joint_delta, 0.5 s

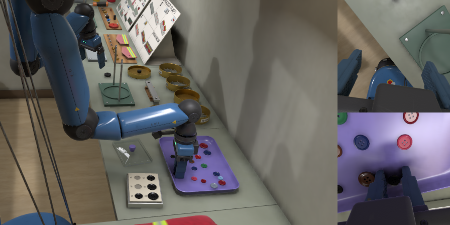R joints 4 7 92 0 -99 12, 476 -243 17, 0 0 -100, -28 -96 0, 26. L joints 35 -9 127 0 -103 0, 353 408 121, 21 15 -97, 57 -82 0, 94. Torso joints 720. Base. Camera -87 -1219 870, 39 77 -50, 91 -39 12

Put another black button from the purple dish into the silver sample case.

R500500499500502500497 B500500500
